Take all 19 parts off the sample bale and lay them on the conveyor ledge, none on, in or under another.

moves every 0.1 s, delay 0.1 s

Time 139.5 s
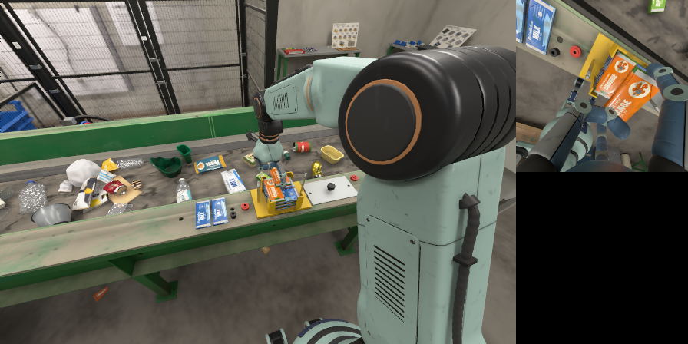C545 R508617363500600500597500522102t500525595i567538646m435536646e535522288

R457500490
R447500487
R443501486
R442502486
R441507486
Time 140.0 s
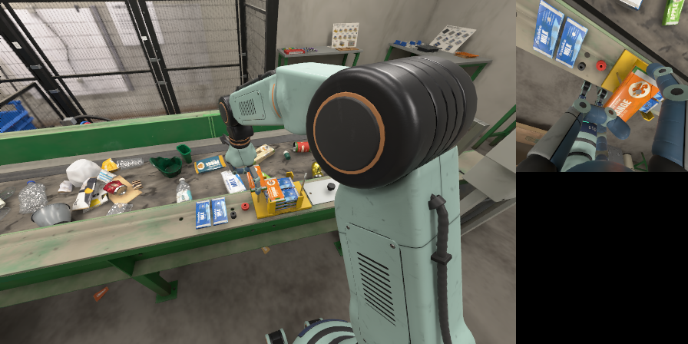C545 R485617358500600500597499522102t500525595i567538646m435536646e527524289

R444512488
R444517487
R445521487500499501500
R446524487
R447525488
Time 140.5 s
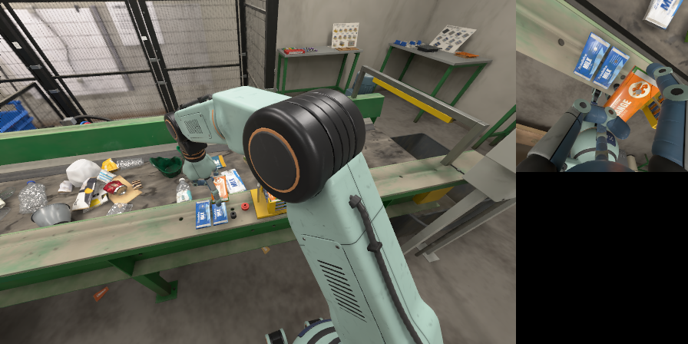C545 R453624351501600500597499523102t500525596i567538646m435536646e510534293

R449527488
R450531488
R457536490
R466542492
R480539496
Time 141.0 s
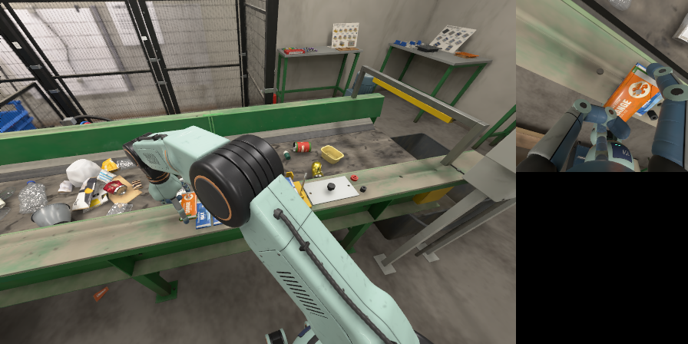C545 R426641344501600500597499523102t500525595i567538646m435536646e491551295

R492533499
R499522501
R501513501
R500506500
R500502500
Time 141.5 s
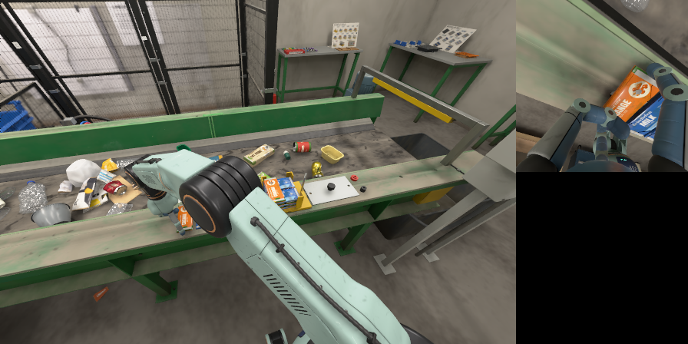C545 R420656343500600500597500523102t500525595i567538646m435536646e485561297

hold
hold
Ri504502499m499501500
Rt500500499m498501500
Ri505503498
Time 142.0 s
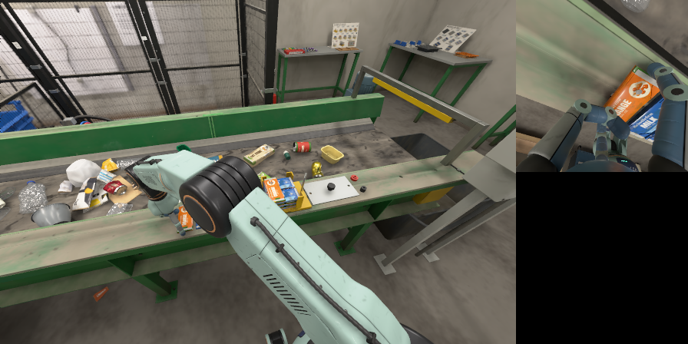C545 R420656343500600500597500523104t500525595i569539646m434537646e485561297

Ri504502499m498501500
Rm497502500
Rt500500501i502501500
Ri501501500m497502499
Rt500501501m496502499
Rt500501501m496502499
Rt500501501m497502499
Rt500501502i500501500m498502499
hold
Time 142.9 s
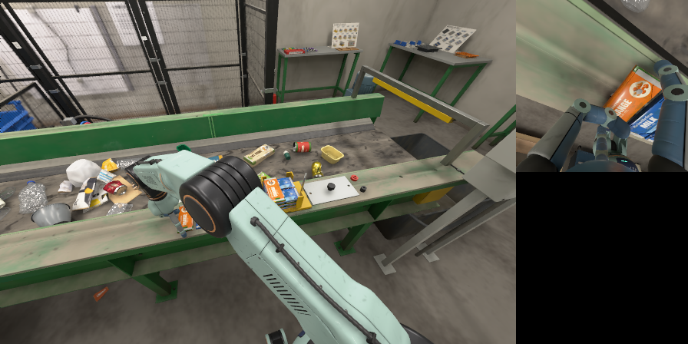C545 R420656343500600500597500523116t500527597i575542644m426542645e485561297

R500498500
R500489500t500499499
R502478500500498500500
R510464503500491500500t500499499
R521456505500483500500t500499498
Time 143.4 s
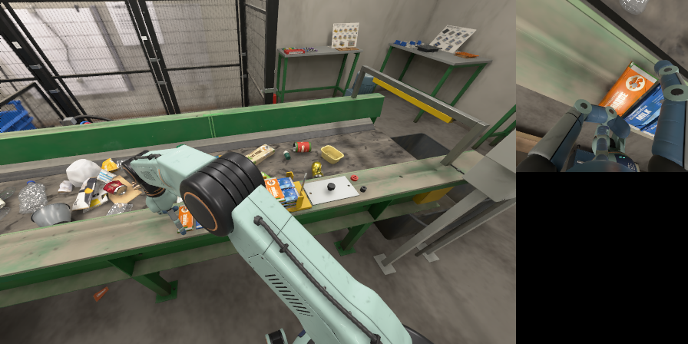C545 R420652343500600500597500524117t500526597i575543644m425543644e487558296

R534459508500473500500t500500499
R543467510500466500500
R546473511500462499500
R544478511500461499500
R540482510499462499500t500500501
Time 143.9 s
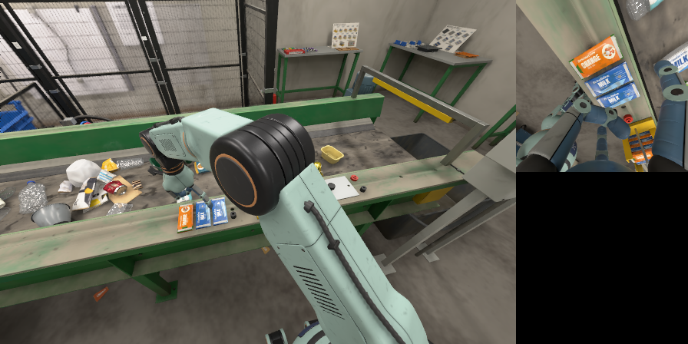C545 R441631348499600501566500575117t500526596i575543644m425543644e501541294

R539483510500461500500
R538483509500461500500t500501502
R537484509500462499500t500501502
R536487509500462499500t500500501
R537488509500461500500t500499498
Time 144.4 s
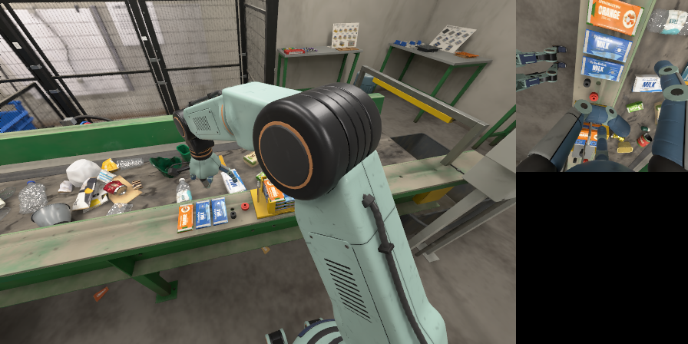C545 R462622353500600500499500600117t500527598i575543644m425543644e515530292

R538490509500462500500t500499498
R539492509500461499500
R539495509500461499500t500499499
R539498510500462500500t500500499
R541499510500462500500
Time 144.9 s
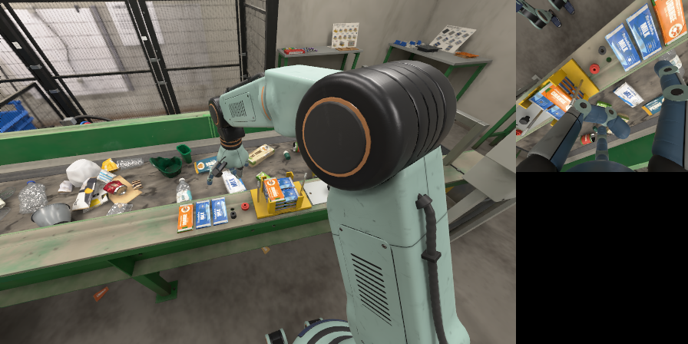C545 R484617358500600500433500574116t500526596i575543644m425543644e525525289

R543500510501462500500
R546500511501461500500t500500501
R549500512501462499500
R554500513500462499500t500501501
R554501512500466499500t500501501
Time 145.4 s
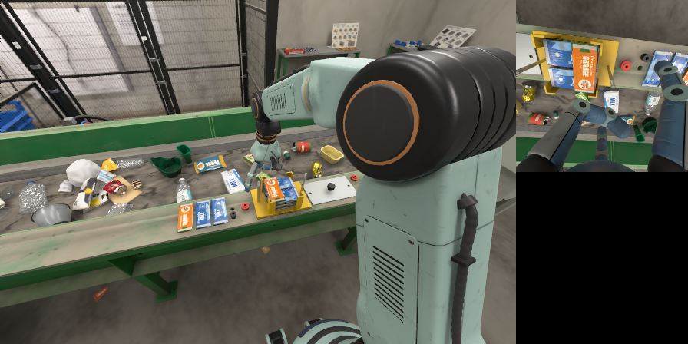C545 R509617364499600500401499511117t500526596i575543644m425543644e535522289

R546503511501475499500t500501502
R533505508501485499500t500500501
R519506505500492499500t500499498
R507506502t500499499
Rt500499498
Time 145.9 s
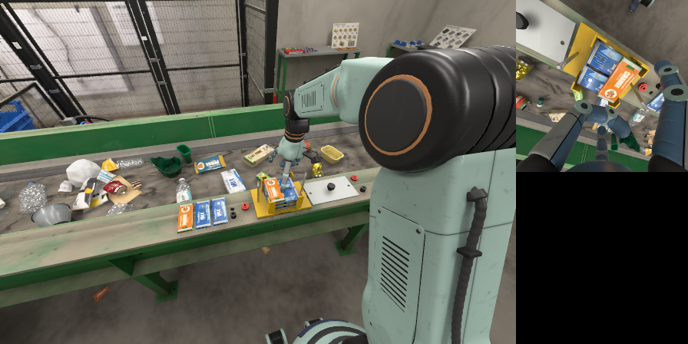C545 R528620368500600500403500477117t500526597i575543644m425543644e541522290

hold
hold
R500516499
R500532499500499500500
R500539500t500500501
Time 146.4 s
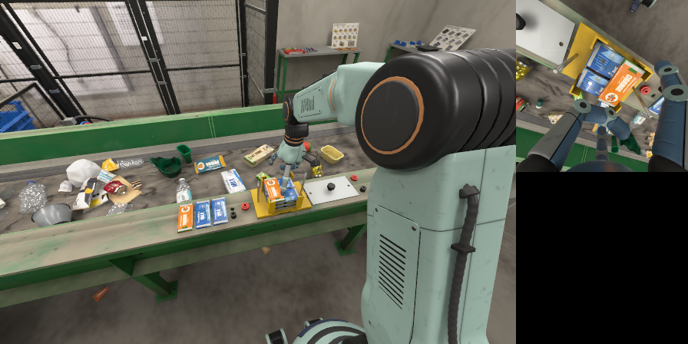C545 R528625368500600500403500477116t500526595i575543644m425543644e541523292

R500537500
R500528499t500501501
R500516499t500501502
R500507500t500501502
hold
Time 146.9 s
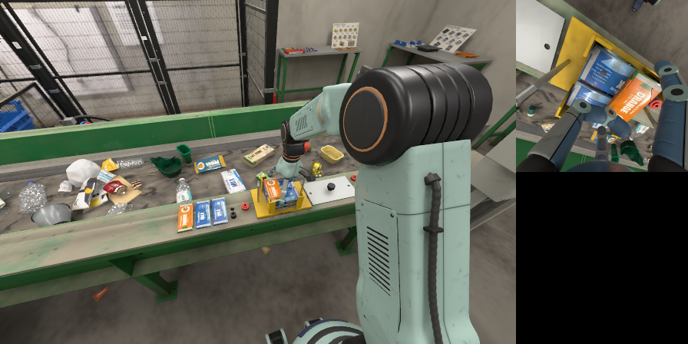C545 R528640368500600500403500476117t500527597i575543644m425543644e540527298

Rt500499498
Rt500499499
Rt500499498i494497502m505497502
Ri496497502m504498502
Ri496497501m504498501
Ri497498501m503499500
Ri497498500m502499500
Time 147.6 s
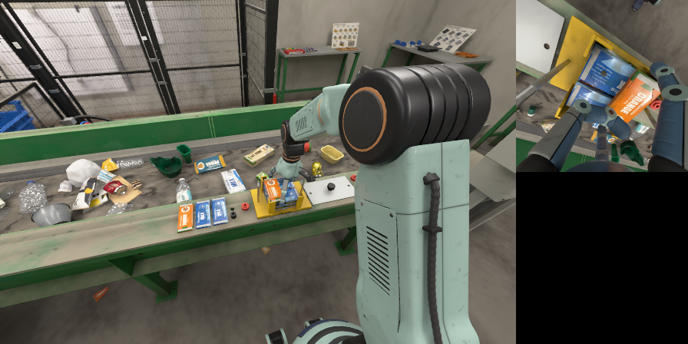C545 R528640368500600500403500476110t500526596i571540646m429541646e540527298

Rt500500501i496498501m503498501
Rt500501501m504498500
Rt500501501i496498500m503498500
Rt500501501m503498500
Rt500501502m506497501
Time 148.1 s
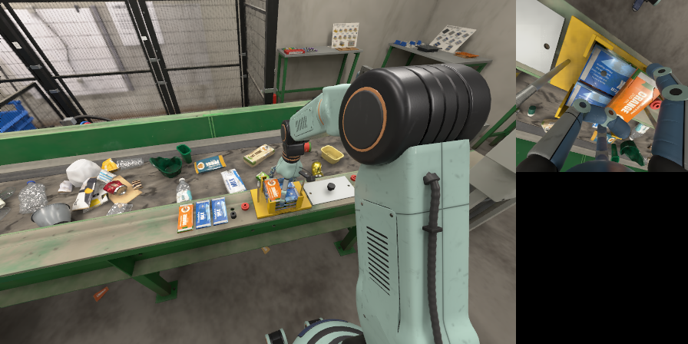C545 R528640368500600500403500476104t500526597i567538646m433538646e540527298

Rt500500501m508497502
Rt500499499i497500501m506498502
Rt500499499i496500501m505499501
R501500500t500499499i495499502m503500501
R504497501
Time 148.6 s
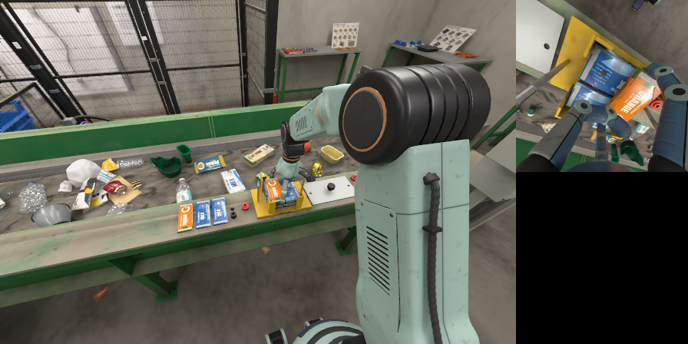C545 R528640368500600500403500476103t500526597i567538645m435536646e540527298

R506493502
R507484502
R506475502
R503464501
R497458499
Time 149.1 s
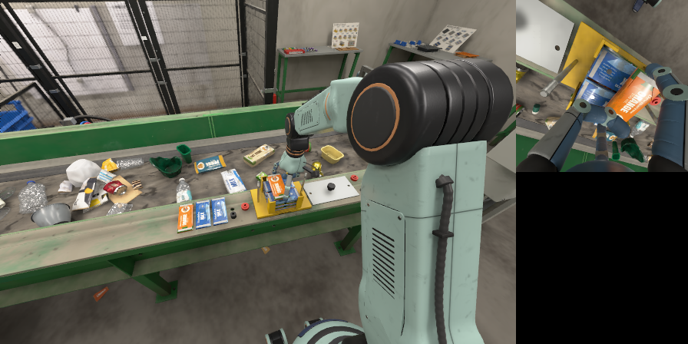C545 R531633368500600500403500476102t500526597i566537646m434537646e541525296

R485465496
R474478494
R469489494
R470497493
R482500496
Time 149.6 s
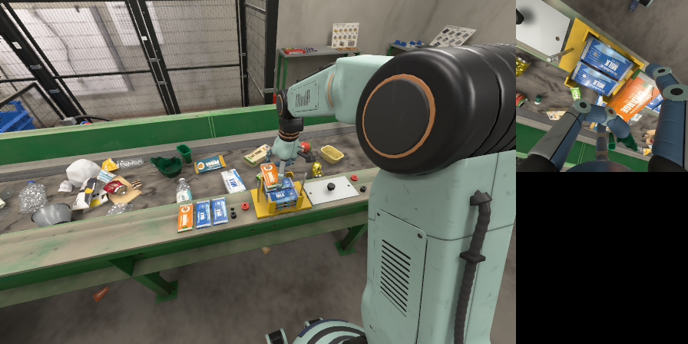C545 R521617366500600500403500476102t500526597i566537646m434537646e540521289

R494500499
hold
hold
R486500497
R470500493
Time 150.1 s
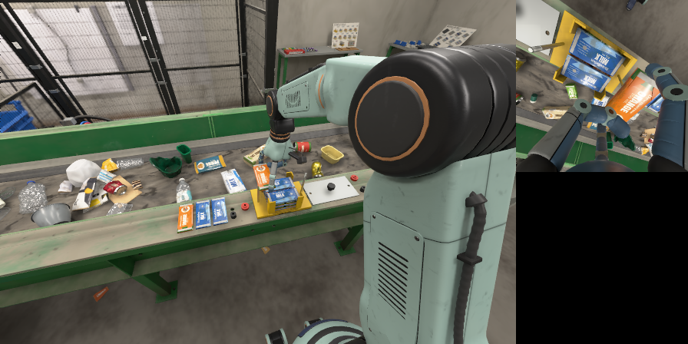C545 R516617365500600500403500476102t500526597i566537646m434537646e538521289

R455500489
R445500487500499501500
R441501487
R441502487
R441507487500499500500
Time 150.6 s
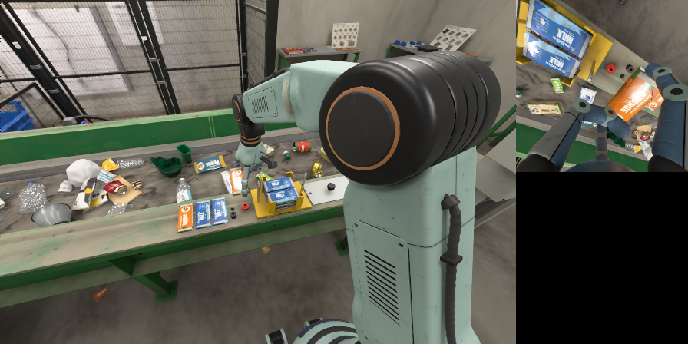C545 R492617360500600500403500476102t500526597i566537646m434537646e530523289

R442512487
R442517487
R444520487500499501500
R445523487
R445525488
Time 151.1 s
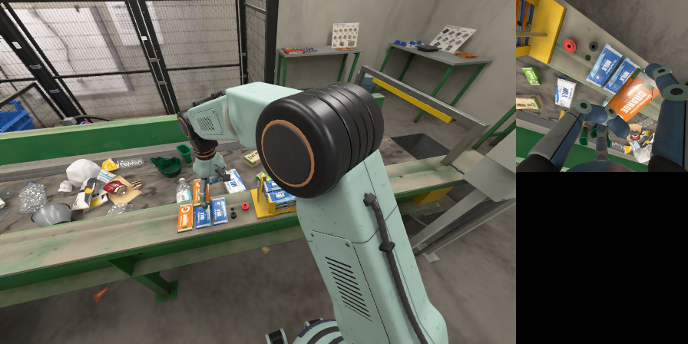C545 R460624353501600500403501474102t500526597i566537646m434537646e514532293

R447527489500499501500
R449530489
R454537491
R464542493
R479540496
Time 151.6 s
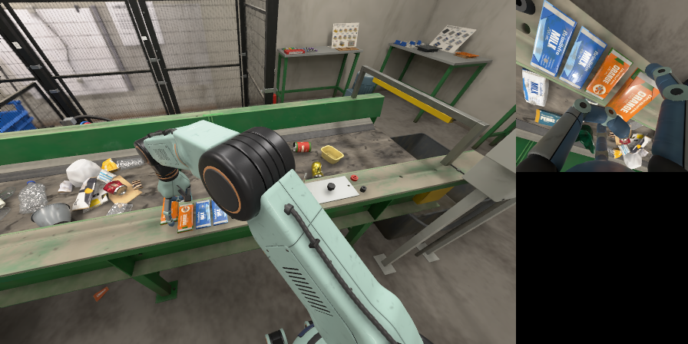C545 R432640347501600500404501473102t500526597i566537646m434537646e494549296

R491533499
R498523500
R500514500
hold
R501501501
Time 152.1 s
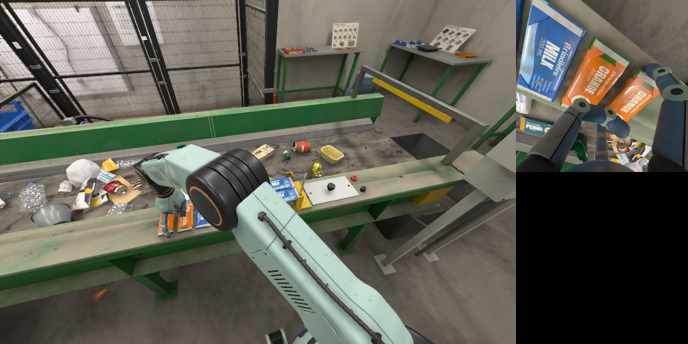C545 R425656345500600500404500473102t500526597i566537646m434537646e488558298

hold
hold
R500500500t500500498i502501500m498501500
Ri503502500m497502500
Rt500500499
Ri503502499m497502499
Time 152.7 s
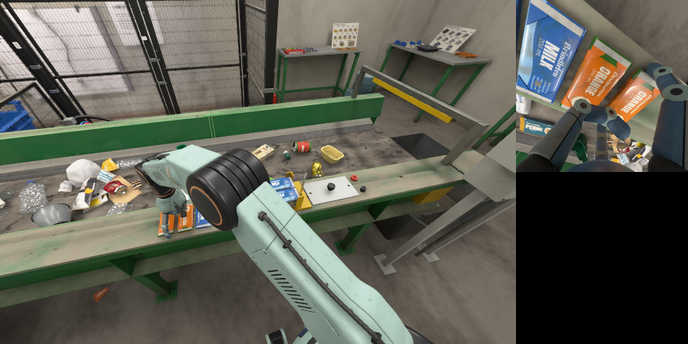C545 R425656346500600500404500473105t500526595i568538646m432538646e488558298

Rt500500501i503502499m497502499
hold
Rt500500502i502502500m499502500
Rt500501502m499502500
Ri502502500m499501500
Rt500501501i502502499m498501499
Rm497501499
Rt500499498
R500499500t500499499
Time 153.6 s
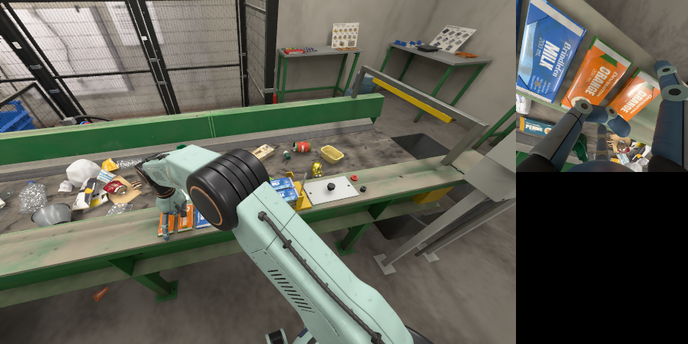C545 R425656346500600500404500473117t500527598i575543645m426543644e488558298

R500490500t500499499
R501478500t500499499
R509464501500505500500
R520456503500510500500
R534456506500516500500
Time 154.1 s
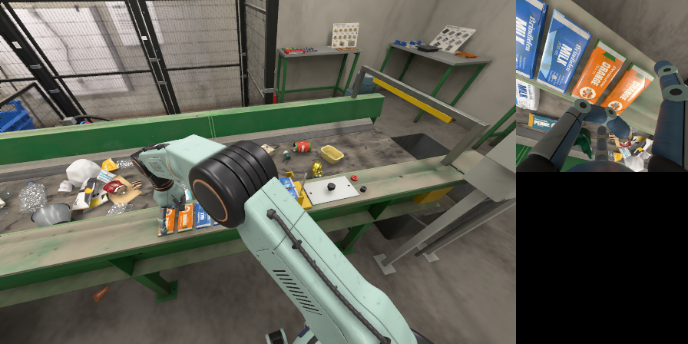C545 R428645346500600500402500478117t500525596i575543644m425543644e491553297

R545463507499521500500t500501501
R552468508499525499500
R554472508499528499500t500501501
R555474509499530499500t500501501
R555476509499531499500t500501502
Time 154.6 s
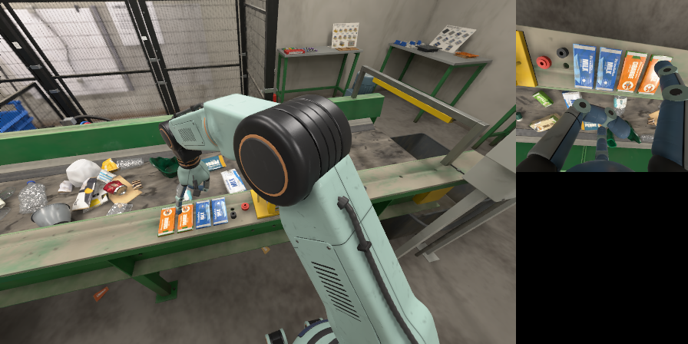C545 R454626350499600500402499522117t500527597i575543644m424543644e509534292

R556480510500533499500t500500501
R558484511500533499500t500499498
R558490512499532499500t500499499
R559496512499531499500t500499498
R560499513500530499500
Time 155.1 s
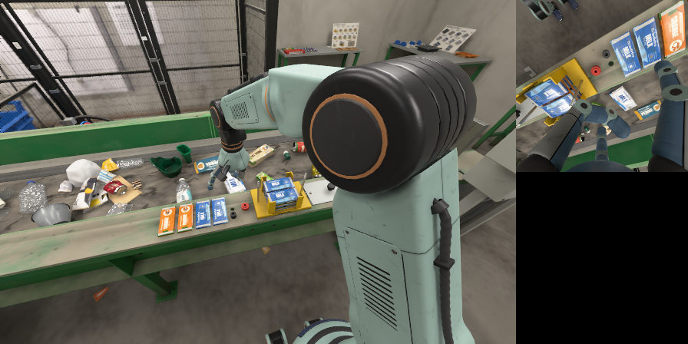C545 R486618355499600500433499574117t500526597i575543644m424543644e526523287

R560500513500528499500
R560500513500524499500
R556500513500520499500
R547503510500515499500t500500501
R535506507500508499500t500501501
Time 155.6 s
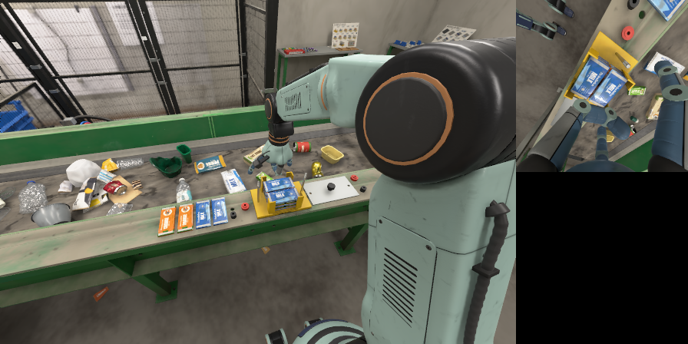C545 R517618362499600500473500596117t500526595i575543644m424543644e538520286

R520507505500503499500t500501501
R507506502t500501501
Rt500501502
Rt500500501
R500500500500500500500t500499498
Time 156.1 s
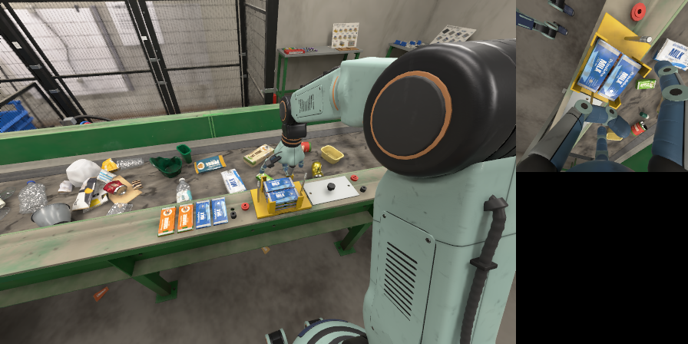C545 R525620363500600500478500598118t500527598i575543644m424543644e541520287

Rt500499499
R500502500t500499499
R499512500t500499499
R499523500
R500532500
R500538500
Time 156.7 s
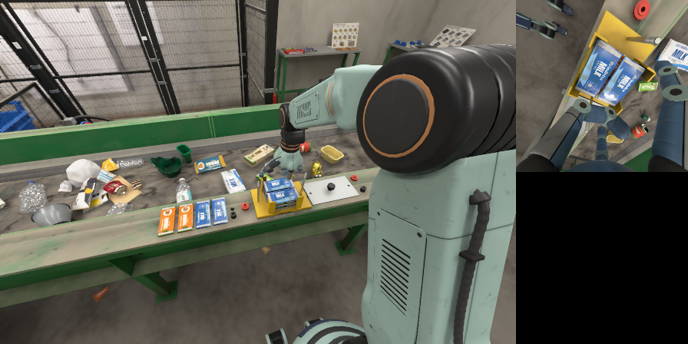C545 R525627363500600500478500598117t500525595i575543644m424543644e540521289

R500534500t500501501
R500526500
R500518499t500501501
R500510500t500501501
Rt500501502
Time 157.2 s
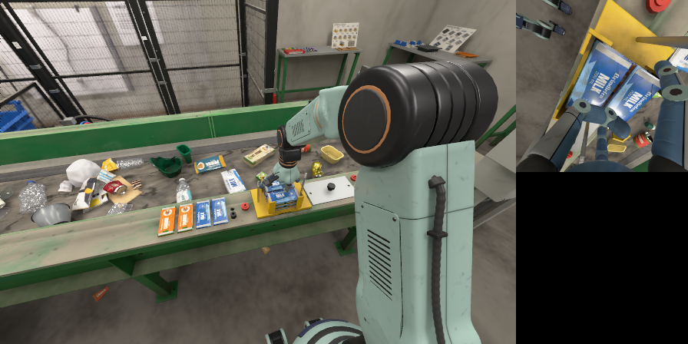C545 R525642363500600500478500598117t500527597i575543644m424543644e539526297

Rt500500501
Rt500499498
Rt500499499
Rt500499499i495497502m506497503
Rt500499499i497498501m504498501
Ri497498501
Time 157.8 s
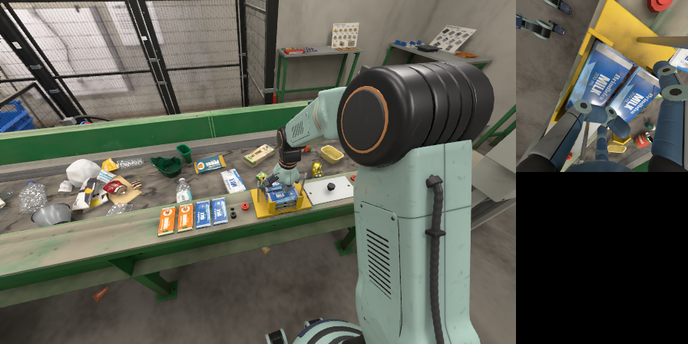C545 R525642363500600500478500597113t500526596i573542645m427542645e539526297

Ri497498500m502499500
Rm504498501
Rt500501501i497498501m504498501
Ri496498501m504498501
Rt500501502i496498501m503498501
Rm503498500
Ri496498500m504499500
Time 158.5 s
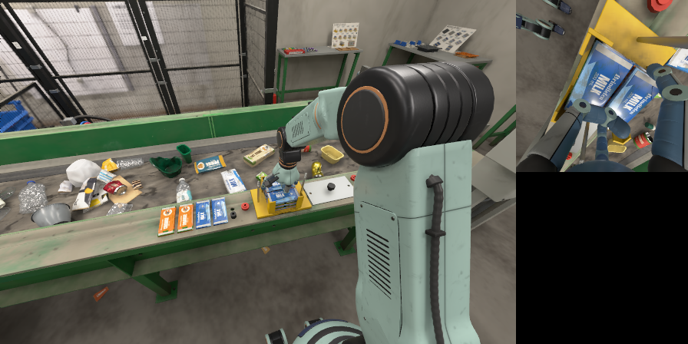C545 R525642363500600500478500597105t500526597i567538646m433538646e539526297

hold
Rt500499498
hold
R500499500i497500501m503499501
R500494498t500500499
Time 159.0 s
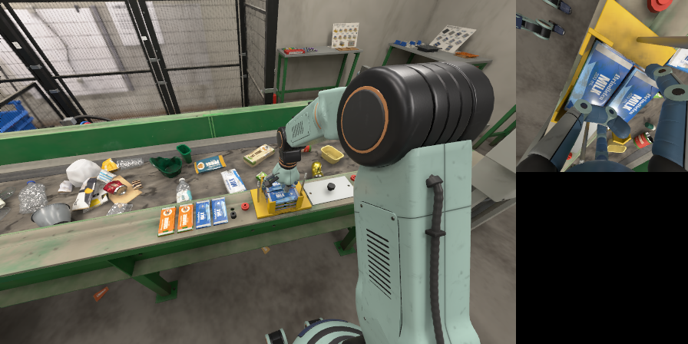C545 R525642363500600500478500597103t500526596i566537646m433538646e539526297

R501487496
R502480491
R503475488
R502469491
R500465496
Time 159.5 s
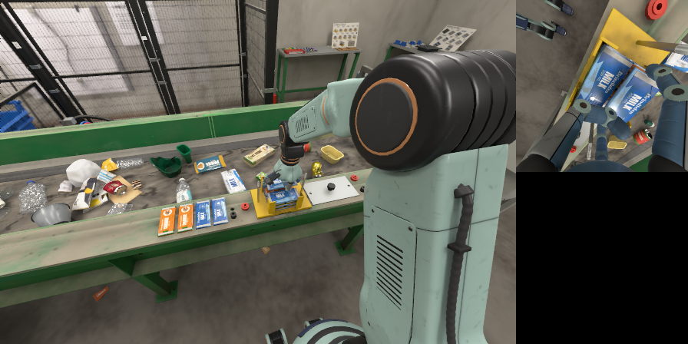C545 R525634360500600500478500597103t500526595i566538646m433537646e540522291

R495466499
R489472498
R483481497
R482491496
R488497497
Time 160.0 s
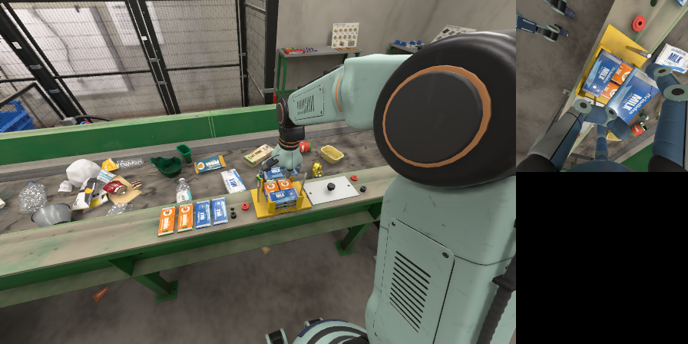C545 R521618358500600500478500598103t500526595i566538646m433537646e541518283

hold
hold
hold
hold
B500502500
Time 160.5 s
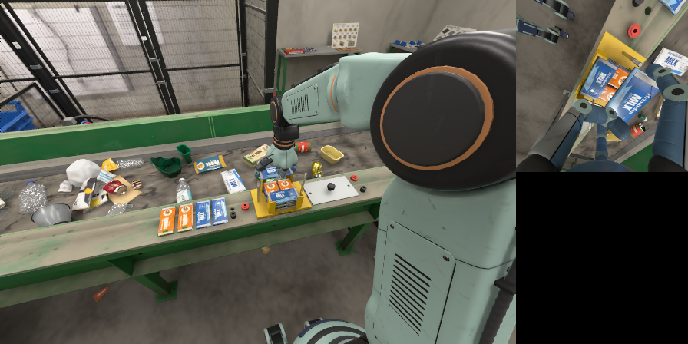C545 R518618357500600500478500598103t500526595i566538646m433537646e540518282

B501505500
B502509500
B503512500
B503514500
B504516500
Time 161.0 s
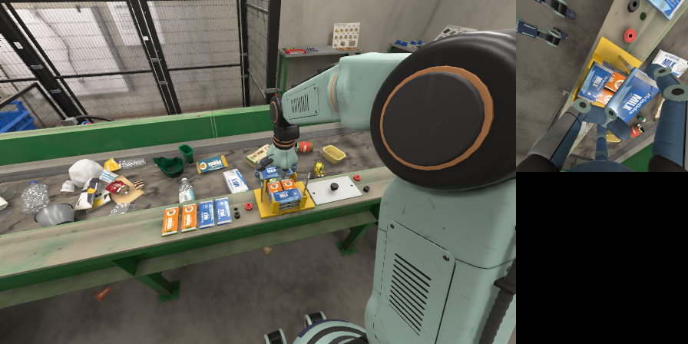C545 R518618357500600500478500598103t500526595i566538646m433537646e541518282

B504518500
B505521500
B506524500
B506526500
B507528500
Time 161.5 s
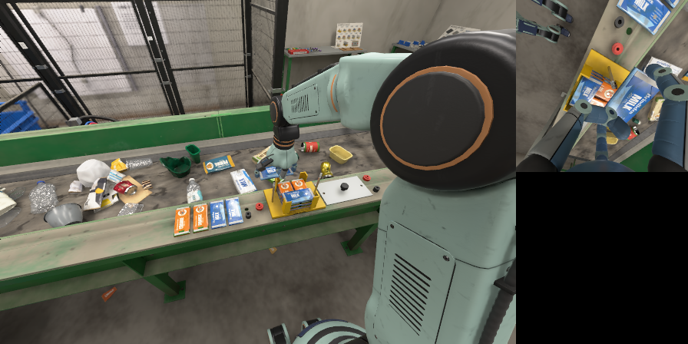C545 R518618357500600500478500598103t500526595i566538646m433537646e541518282

R499500500 B507529499
B507531499
B508532500
B508534500
B508536500
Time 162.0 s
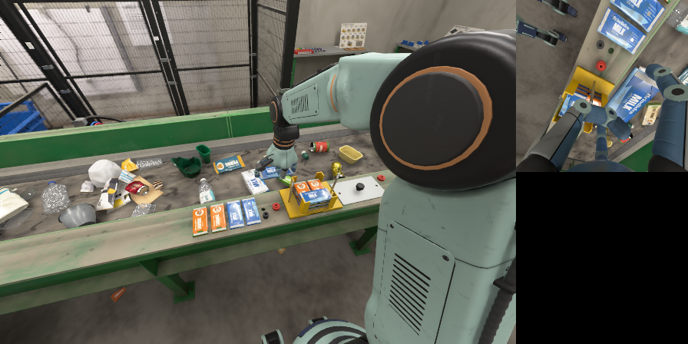C545 R518618357500600500478500598103t500526595i566538646m433537646e542518283

B509538500
B509538500
B509538499
B509539499
B510540500
